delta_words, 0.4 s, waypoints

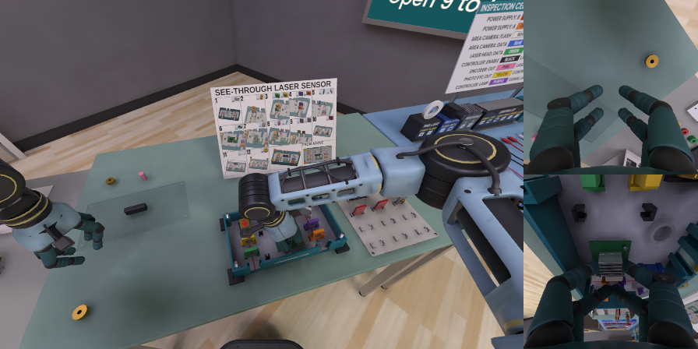R 79 505 255, 40 91 12, -26 -1 96, 21, tips 18 -19 130, 19 19 130, -19 6 126, -19 -4 126. L -386 434 189, 0 100 0, -55 0 -84, 20, tips 18 18 131, 19 -18 131, -19 -18 131, -19 19 131. Base. Head 0 47. Camera 550, 0 73 68, 100 0 0

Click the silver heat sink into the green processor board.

R down 8 tipaway 0 close 15t500522491i500466482m500482489r500517489 L away 1 close 1t500499500i500500500m500500500r500500500 B500500500 E500500
